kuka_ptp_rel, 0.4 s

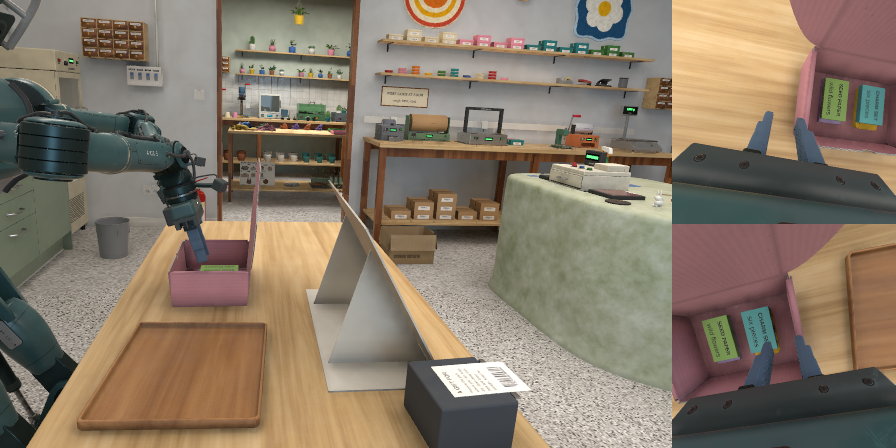R joints 89 31 -98 102 71 -77 74, 502 -99 909, 30 -1 -96, 0 -100 1, 31. L joints 83 47 -94 122 53 -77 76, 465 150 914, 47 -3 -88, -7 -100 0, 31. Torso joints 384. Base. Camera 595 -1142 1244, 18 95 -24, 98 -17 5

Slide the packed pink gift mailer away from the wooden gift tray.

R: PTP_REL {A1 -1.18, A2 6.69, A3 -4.24, A4 12.77, A5 -19.61, A6 1.75, A7 11.17}
L: PTP_REL {A1 -0.93, A2 -8.51, A3 -1.08, A4 -4.76, A5 -5.63, A6 -2.63, A7 7.58}
SET_torso({t1 1.7})
